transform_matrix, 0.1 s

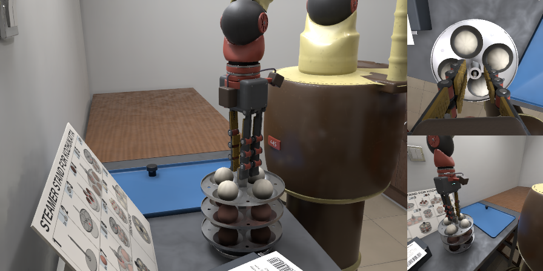R 441 252 182, 0 0 -100, 18 -98 0, 30. Camera 799 912 490, -37 -88 -31, -92 39 -2
matrix: 0.984 0.177 0.001 0.441 0.177 -0.984 -0.003 0.252 0.000 0.004 -1.000 0.182; gripper: 0.030

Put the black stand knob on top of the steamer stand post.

matrix: 0.984 0.177 -0.001 0.442 0.177 -0.984 0.004 0.252 0.000 -0.004 -1.000 0.204; gripper: 0.050
